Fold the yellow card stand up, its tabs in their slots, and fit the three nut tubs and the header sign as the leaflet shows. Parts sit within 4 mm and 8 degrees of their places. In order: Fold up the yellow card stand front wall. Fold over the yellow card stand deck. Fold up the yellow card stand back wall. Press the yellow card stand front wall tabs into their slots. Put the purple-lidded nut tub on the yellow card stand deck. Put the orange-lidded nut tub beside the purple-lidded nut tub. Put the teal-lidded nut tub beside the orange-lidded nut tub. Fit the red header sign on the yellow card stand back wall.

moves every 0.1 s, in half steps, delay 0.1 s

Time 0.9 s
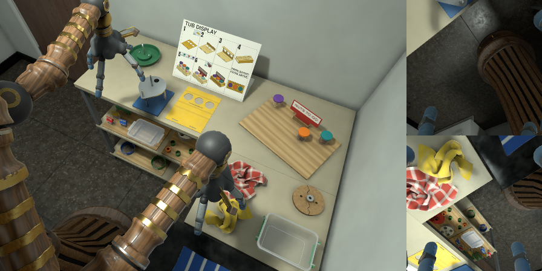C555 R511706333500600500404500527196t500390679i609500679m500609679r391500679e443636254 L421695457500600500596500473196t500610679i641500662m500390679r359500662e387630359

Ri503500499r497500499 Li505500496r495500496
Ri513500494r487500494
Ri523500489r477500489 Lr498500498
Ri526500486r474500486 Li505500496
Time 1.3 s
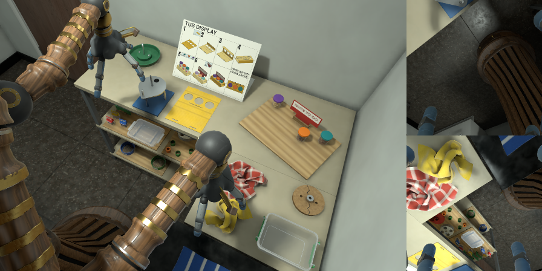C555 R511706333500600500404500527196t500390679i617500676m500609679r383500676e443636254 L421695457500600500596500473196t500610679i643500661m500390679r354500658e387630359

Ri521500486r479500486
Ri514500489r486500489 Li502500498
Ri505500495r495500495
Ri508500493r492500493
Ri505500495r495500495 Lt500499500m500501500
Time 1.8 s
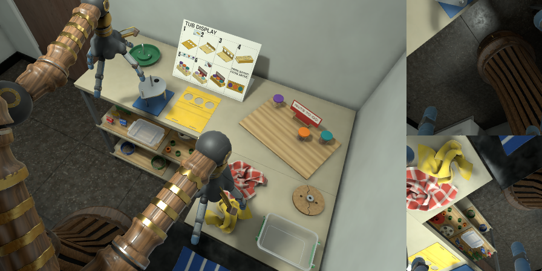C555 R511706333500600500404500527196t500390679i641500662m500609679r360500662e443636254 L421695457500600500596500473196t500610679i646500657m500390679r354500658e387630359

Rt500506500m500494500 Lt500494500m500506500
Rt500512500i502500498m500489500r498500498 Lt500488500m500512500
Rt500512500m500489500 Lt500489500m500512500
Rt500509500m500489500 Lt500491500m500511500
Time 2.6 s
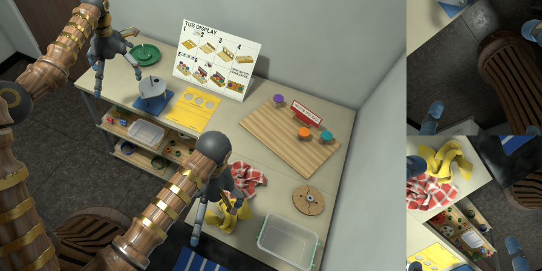C555 R511706333500600500404500527162t500408679i646500657m500589679r354500657e443636254 L421695457500600500596500473161t500592679i646500657m500412679r354500658e387630359

Rt500508500m500489500 Lt500492500m500511500
Rt500508500m500489500 Lt500492500m500511500
Rt500508500m500489500 Lt500492500m500512500
Rt500508500m500489500 Lt500492500m500512500
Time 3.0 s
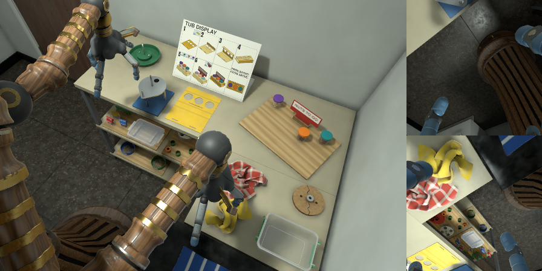C555 R511706333500600500404500527136t500418679i646500657m500574679r354500657e443636254 L421695457500600500596500473135t500582679i646500657m500427679r354500658e387630359

Rt500508500m500488500 Lt500492500m500512500
Rt500508500m500488500 Lt500492500m500512500
Rt500508500m500488500 Lt500491500m500512500
Rt500511500m500487500 Lt500489500m500512500
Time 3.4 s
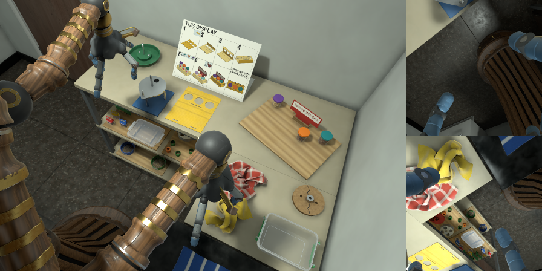C555 R511706333500600500404500527115t500427679i646500657m500561679r354500657e443636254 L421695457500600500596500473114t500573679i646500657m500440679r354500658e387630359

Rt500512500m500487499 Lt500488500m500513498
Rt500512499m500487493 Lt500488500m500513493
Rt500513499m500487488 Lt500487500m500512489
Rt500512500m500489486 Lt500487499m500511487
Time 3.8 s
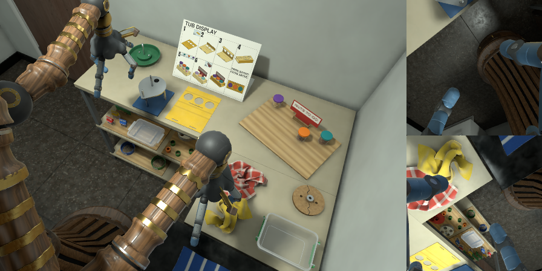C555 R511706333500600500404500527085t500441679i646500657m500545677r354500657e443636254 L421695457500600500596500473083t500558679i646500657m500456677r354500658e387630359

Rt500511497m500489490 Lt500487493m500510490
Rt500511491m500496495 Lt500487488m500504495
Rt500511489m500496499 Lt500490487m500503498
Rt500512488m500498500 Lt500489491
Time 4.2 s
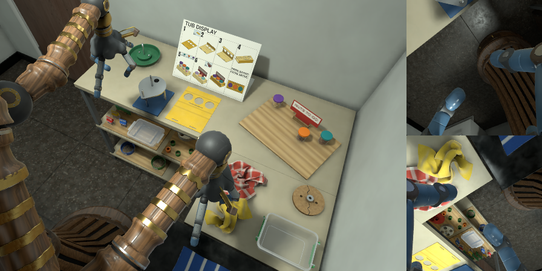C555 R511706333500600500404500527053t500459672i646500657m500532663r354500657e443636254 L421695457500600500596500473051t500538670i646500657m500468663r354500658e387630359

Rt500510495i499500501m500496498r501500501 Lt500492498i497500503m500510495r503500502
Rt500508498i494500505m500485491r506500505 Lt500504504i499500500m500501500r500500499
Rt500497501i499500500m500500501r501500500 Lt500503499m500499501r499500499
Rt500498498i501500499m500504503r499500499 Lt500500497i501500499
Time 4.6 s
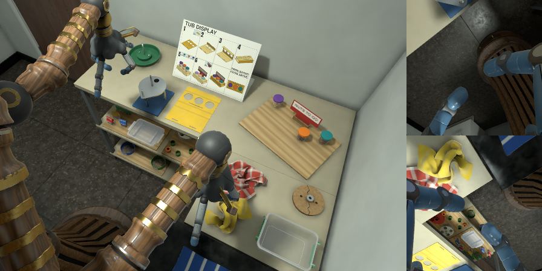C555 R511706333500600500404500527032t500471665i643500660m500523658r357500660e443636254 L421695457500600500596500473042t500534667i644500660m500473661r356500658e387630359

Rt500499498 Lt500495496
Rt500500498m500499499 Lt500496498i504500497m500507497r502500502
Rt500507496i495500504m500487492r505500504 Lt500490494i499500501m500517489r506500505
Rt500502500i501500500m500501500r499500500 Lt500499499i502500498m500499500r499500500
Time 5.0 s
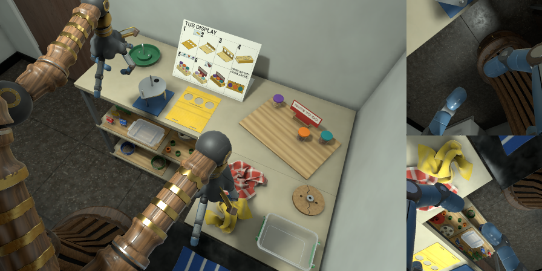C555 R511706333500600500404500527041t500469663i646500658m500529663r354500658e443636254 L421695457500600500596500473039t500530663i644500660m500472662r354500658e387630359

Lt500502502m500493504
hold
Li503500497r499500499
hold
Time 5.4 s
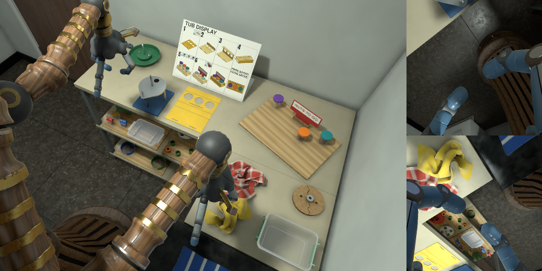C555 R511706333500600500404500527039t500471663i646500658m500529662r354500658e443636254 L421695457500600500596500473039t500530663i643500660m500471662r354500658e387630359

hold
Li504500496
L496498497
R495496498 L494496497
R494496497
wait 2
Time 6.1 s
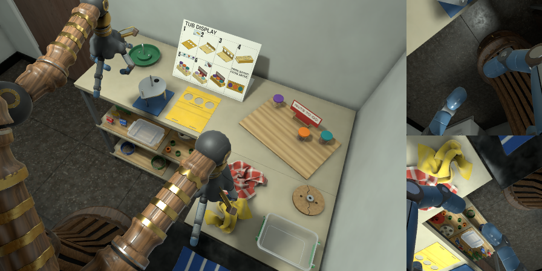C555 R510705333500600500404500527039t500471663i646500657m500529662r354500657e443636254 L420695457500600500596500473040t500530663i643500660m500471663r354500657e387630359

hold
B501501497
B505504490
B510508481
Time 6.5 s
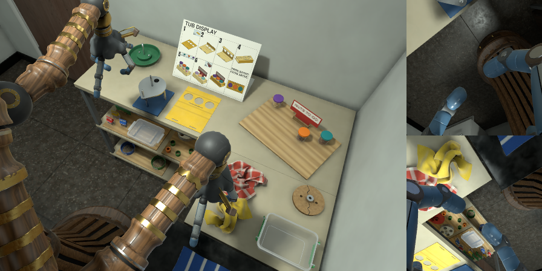C555 R510705332500600500404500529039t500471663i646500657m500529662r354500657e441636253 L422695457500600500596500471040t500530663i643500660m500471663r354500657e387630359

B514511472
B519514463
B524518455
R498498501 B527521447
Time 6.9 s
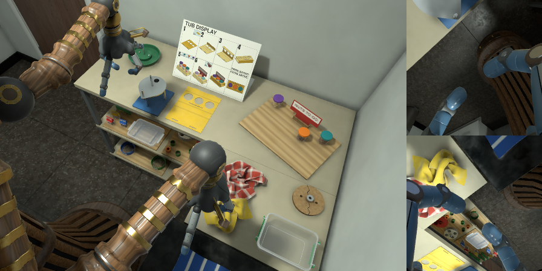C555 R507705325500600500407500537039t500471663i646500657m500529662r354500657e433636253 L430694458500600500593500463040t500530663i643500660m500471663r354500657e386630363

B530522440
B534524434
B537526429
B538527425
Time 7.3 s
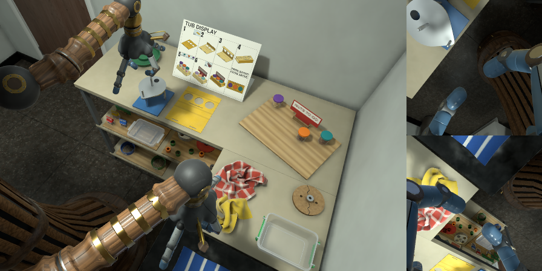C555 R498705313500600500416500554039t500471663i646500657m500529662r354500657e414636256 L448694458500600500584500446040t500530663i643500660m500471663r354500657e387630373

B540528423
B541529421
B541529421
B540528422
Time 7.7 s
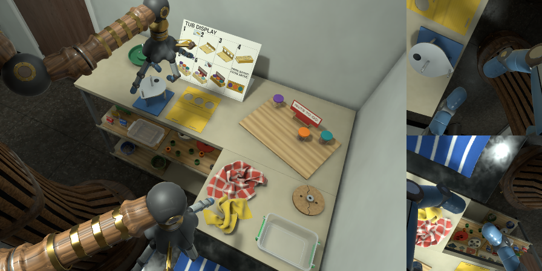C555 R483705299500600500434500575039t500471663i646500657m500529662r354500657e383636268 L474695451500600500566500425040t500530663i643500660m500471663r354500657e393630387

B539527424
B538526427
B535525432
B532524437
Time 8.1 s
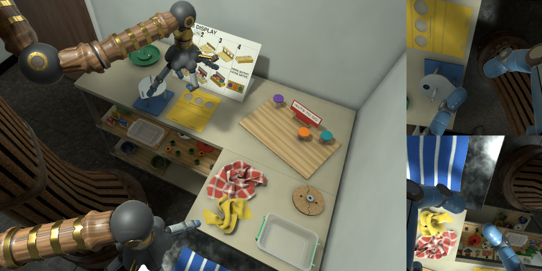C555 R468705290500600500452500588039t500471663i646500657m500529662r354500657e364636282 L493695441500600500548500412040t500530663i643500660m500471663r354500657e399630396

B529521443
B525518450
B521516459
B516513467
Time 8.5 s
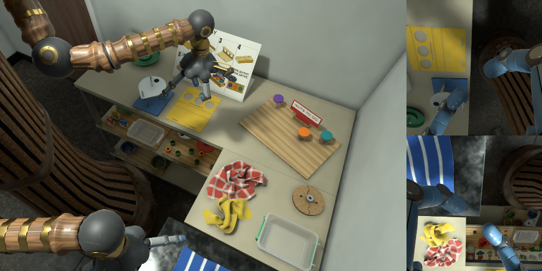C555 R456705286500600500466500594039t500471663i646500657m500529662r354500657e352636295 L505695431500600500534500406040t500530663i643500660m500471663r354500657e405630401

B512509476
B507505486
hold
hold
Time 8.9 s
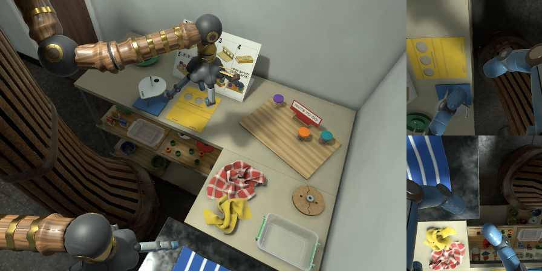C555 R452705285500600500471500596039t500471663i646500657m500529662r354500657e349636299 L508695428500600500529500404040t500530663i643500660m500471663r354500657e407630403

hold
R496504502 L496504502
R498516505e504520498 L498518505e503516501
R500532504e504538498 L498534505e502534499
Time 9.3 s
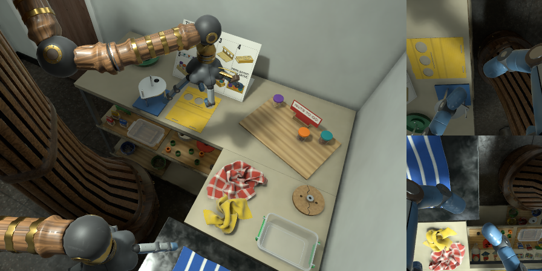C555 R452706285500600500471500596039t500471663i646500657m500529662r354500657e349636299 L508695427500600500529500404040t500530663i643500660m500471663r354500657e407630403

R499538503e504544498 L499540503e502542499
R497532499e501538497 L497532499e501536497
R496520500e501524497 L496520500e501522497
hold
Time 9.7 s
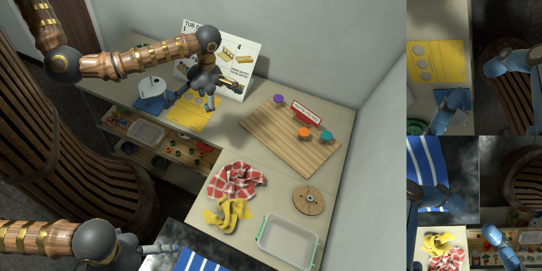C555 R452714285500600500471500596039t500471663i646500657m500529662r354500657e349644299 L508704428500600500529500404040t500530663i643500660m500471663r354500657e407638403

hold
hold
hold
hold
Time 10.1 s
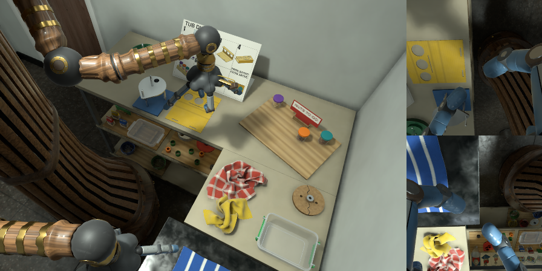C555 R452714285500600500471500596039t500471663i646500657m500529662r354500657e349645299 L508704428500600500529500404040t500530663i643500660m500471663r354500657e407639403

R501504518500498500500 L497508515500506500500
R502510540500494500500 L492520532498512501500
R504516566498488501500 L489536551497518499500
R507520587498486501500 L487548568497522499500
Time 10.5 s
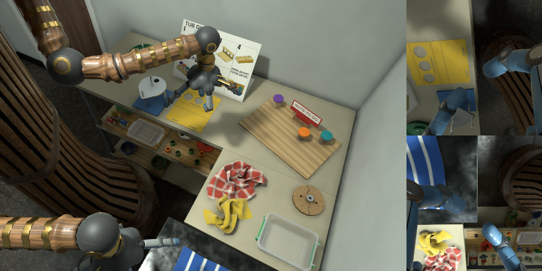C555 R453717293499600500466500594039t500471663i646500657m500529662r354500657e349646299 L507709434500600499521500402040t500530663i643500660m500471663r354500657e407643407

R508522598498484501500 L487556580496526500500
R510524602498484501500 L486558583496528500500
R510526602499484503500 L485558581496530500500
R510526602499482503500e536528512 L487558580497530499500
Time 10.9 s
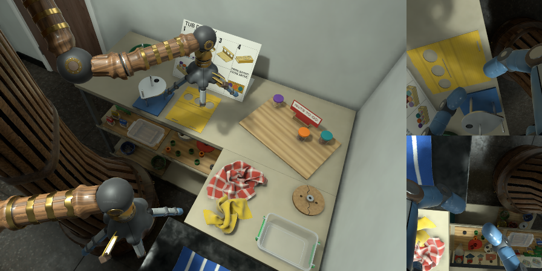C555 R456723315498600498455501589039t500471663i646500657m500529662r354500657e354650301 L505722452498600497499497400040t500530663i643500660m500471663r354500657e408652419

R509526600499482503500 L487558580496528497500
R510524602498484501500 L485558581495528498500
R508524603498484501500 L484556584496528500500
R508524603499484503500 L485556581497528499500e511520553
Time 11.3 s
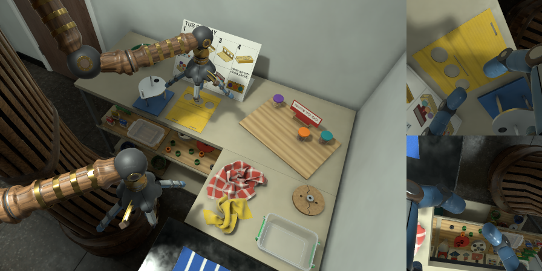C555 R459729337497600496444502583039t500471663i646500657m500529662r354500657e364656304 L502735469497600494476494403040t500530663i643500660m500471663r354500657e409659432

R508526603499484503500 L488556577496528497500e512516551
R510526602500482500500 L489550572496526497500
R510526602500482500500 L490538556497518499500
R508524603499484503500 L489526538499512498500
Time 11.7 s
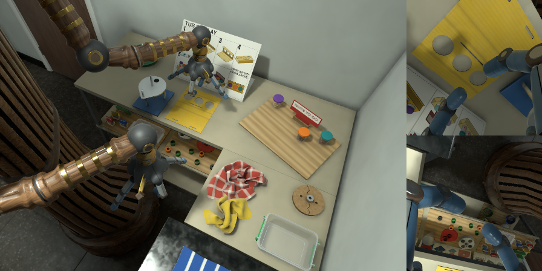C555 R462735360496600494433502575039t500471663i646500657m500529662r354500657e375664310 L500746485496600492459491409040t500530663i643500660m500471663r354500657e412662442

R507524601499484503500 L493512517
R510524602500484500500 L497502506
R510524602500484500500 L498498501500500500500
R508526603498484501500
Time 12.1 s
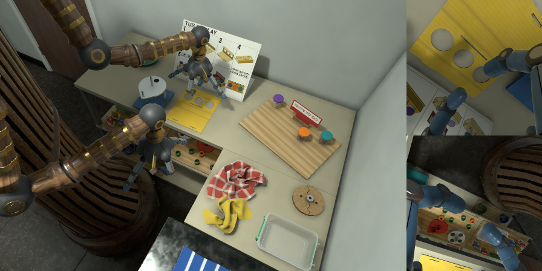C555 R465741382495600493425501566039t500471663i646500657m500529662r354500657e387671322 L500748487496600492456491411040t500530663i643500660m500471663r354500657e412663444

R508526603498482501500
R510524602498482501500
R510524602500484500500
R508524603500484500500
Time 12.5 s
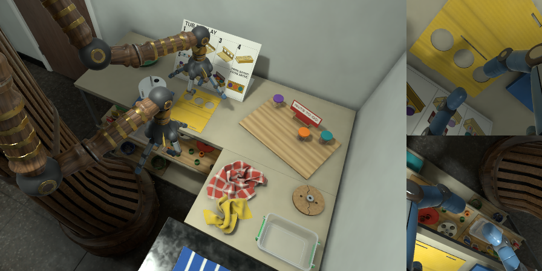C555 R468747405494599491417501555039t500471663i646500657m500529662r354500657e397676339 L500748487496600492456491411040t500530663i643500660m500471663r354500657e412663444

R508522598498484501500
R509520591500486500500
R506516570500488500500
R504512548500492500500
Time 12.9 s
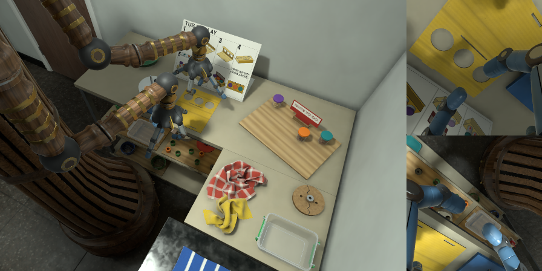C555 R470752423494599489411500547039t500471663i646500657m500529662r354500657e401678353 L500748487496600492456491411040t500530663i643500660m500471663r354500657e411663444

R500504525
hold
hold
hold
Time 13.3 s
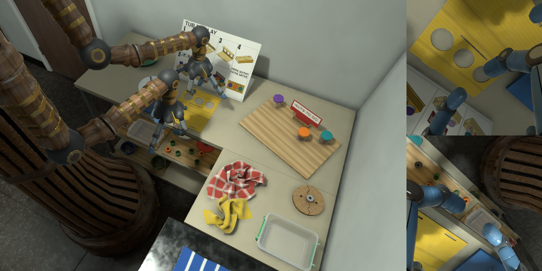C555 R471753428494599489410500544039t500471663i646500657m500529662r354500657e403678359 L500748487496600492456491411040t500530663i643500660m500471663r354500657e411663444

hold
hold
R499500498
L499498498
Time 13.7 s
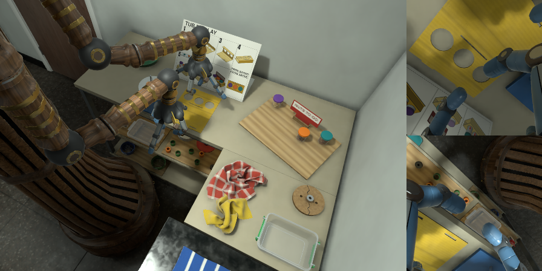C555 R471753427494599489410500544039t500471663i646500657m500529662r354500657e403678359 L500748487496600492456491411040t500530663i643500660m500471663r354500657e412663444

R499500498 L499498498
hold
hold
hold
R498516501 L496510497
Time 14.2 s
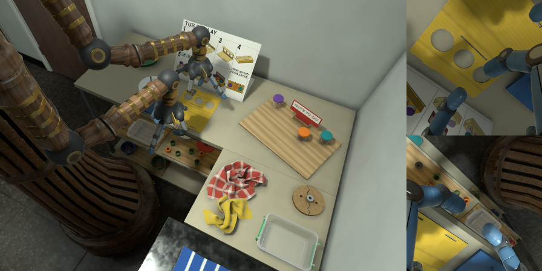C555 R471753427494599489410500544039t500471663i646500657m500529662r354500657e403678359 L500748487496600492456491411040t500530663i643500660m500471663r354500657e412663444

R499536503 L496522493
R500556504 L495534491
R500566504 L494542489
R499560503 L492538490
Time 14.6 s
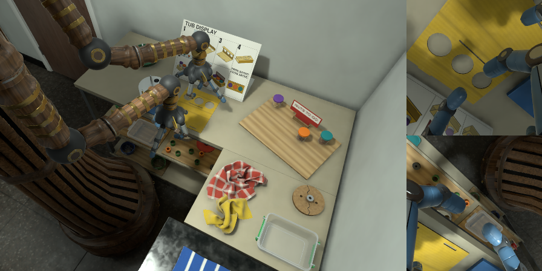C555 R471763428494599489410500544039t500471663i646500657m500529662r354500657e403678361 L500754485496600492456491411040t500530663i643500660m500471663r354500657e411663445

R498546501 L493526492
R496534497 L495512496
R494524494
R491512484
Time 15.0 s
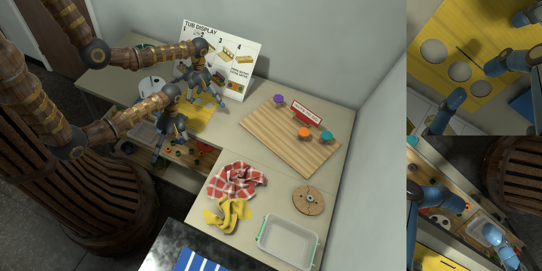C555 R471773428494599489410500544039t500471663i646500657m500529662r353500656e404678363 L499759484496600492456491411040t500530663i643500660m500471663r354500657e410664446

R488504477r501500501
R485502472
R485500472r503500503
R485500472r504500504
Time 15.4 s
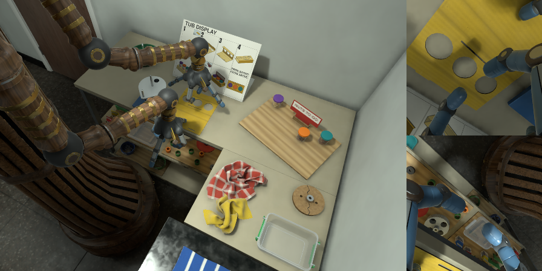C555 R469774423495599490410500544039t500471663i646500657m500529662r351500655e402678358 L499759484496600492456491411040t500530663i643500660m500471663r354500657e410664446

R486502474r504500504
R488504477
R489506481r505500505
R491514484
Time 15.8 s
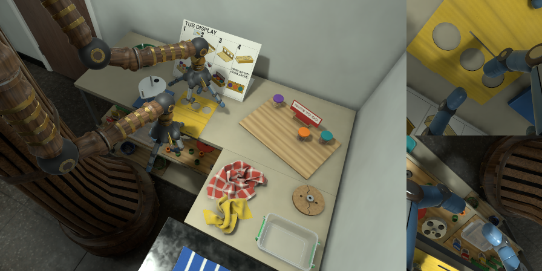C555 R466774417495599490410500544039t500471663i646500657m500529662r351500655e400678351 L499759484496600492456491411040t500530663i643500660m500471663r354500657e411664446

R493518492r506500505
R495514496r508500507
Rr510500509 L498500501
Rr509500509
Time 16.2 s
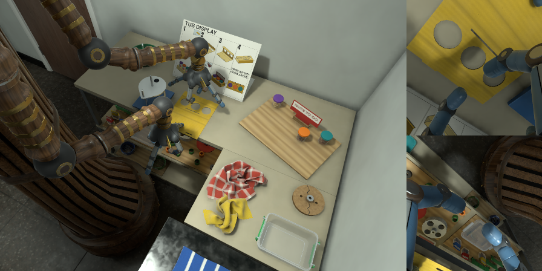C555 R466776417496600493410500544039t500471663i646500657m500529662r348500652e399678349 L499759484496600492456491411040t500530663i643500660m500471663r354500657e411664446

hold
Rr512500511 L499500503
Rr510500509 L508508507
Rr510500509 L519518514
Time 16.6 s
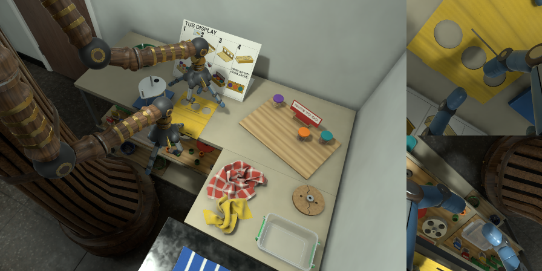C555 R466776417496600493410500544039t500471663i646500657m500529662r349500653e399678348 L500760484496600492456491411040t500530663i643500660m500471663r354500657e412663446

Rr514500512 L532532526
Rr515500513 L542542532
Rr516500513 L539542529502502499500
Rr516500513 L528538521
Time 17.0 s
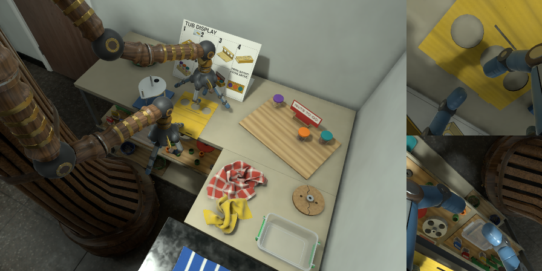C555 R466776417497600493410500544039t500471663i646500657m500529662r350500654e399678348 L509769490495600492455491411040t500530663i643500660m500471663r354500657e425658455

Rr516500513 L513532511501500497500
L503526501
L499520498
Rr516500513 L497516499
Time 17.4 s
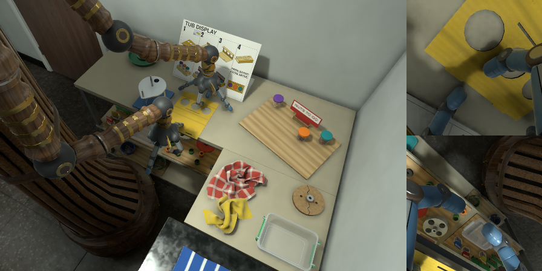C555 R466776417497600493410500544039t500471663i646500657m500529662r351500654e399678348 L511776492496600492455491411040t500530663i643500660m500471663r354500657e430656460

L497508499
hold
Rr517501514 Lm500498502
hold
Lm501497503
Rr519501515 L494502494
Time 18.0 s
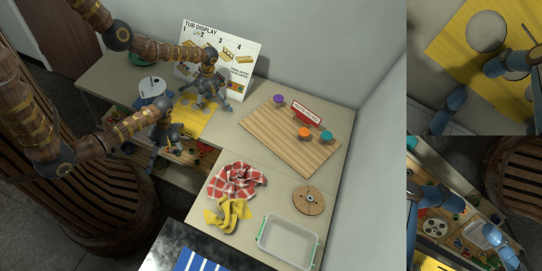C555 R466776417497600494410500545039t500471663i646500657m500529662r351500655e399678348 L511776492496600493455492411038t500530662i643500660m499472661r354500657e430656461

Rr519501516 L491500487
Rr520500516 L489500483m501497503
Rr520500516 L488502486m501497503
Rr520500515 L491496491
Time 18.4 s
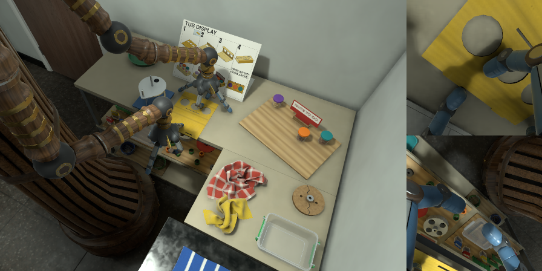C555 R466776417497600494411500545039t500471663i646500657m500529662r353500656e399678348 L510776489497600493455492411040t500530663i643500660m500470663r354500657e427657458

L494490497e504496491
L497482499
L498474496m499501499
L494466494m499502498
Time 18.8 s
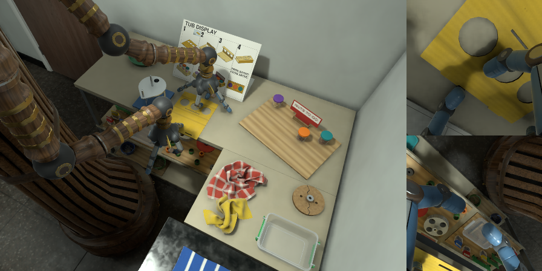C555 R466775417497600494410500545039t500471663i646500657m500529662r354500657e399678348 L510774489496600492455492411043t500530663i643500660m501468665r354500657e427657456

L491460491
L491456487
L490456482
L489458481
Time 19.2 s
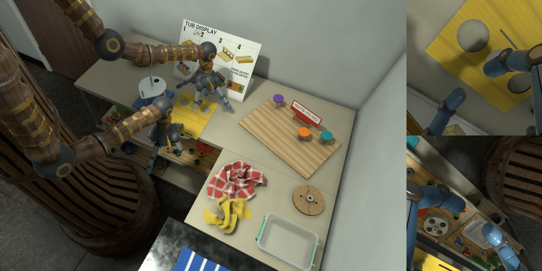C555 R466775417497600494410500545039t500471663i646500657m500529662r354500657e399678348 L508766487497600492455492411041t500530663i643500660m500469663r354500657e422659450

L487460480m500501500
L488466477
L488472479
L496480497
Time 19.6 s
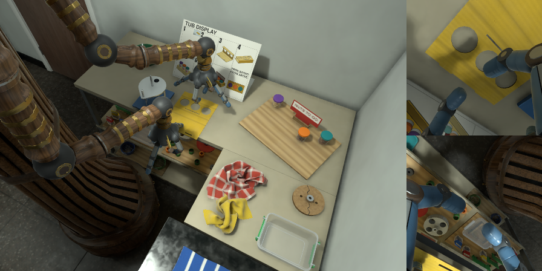C555 R466775417497600494410500545039t500471663i646500657m500529662r354500657e399678348 L506757482497600493455492411040t500530663i643500660m500470663r354500657e416661445

Rr519500514 L505492518498500501500t500497500i503500498m500503500
L512508530493500504500t500494500m500505500
L516524534488500507500m500505500e568468540
L515534535484500509500t500495496i499500501m500508495r502500502e578460551
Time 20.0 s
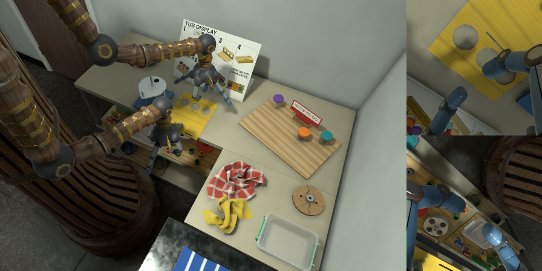C555 R466775417497600494410500545039t500471663i646500657m500529662r354500658e399678348 L508756485494599489455488411033t500526663i645500658m500474663r354500657e424657449

L515538531483500507500t500499500i501500499m500502500r499500500e572464565
L509542525485500506500e559470579
Rr517500513 L505542518487500505500i501500499m500498502
L501538511489498504500r501500500
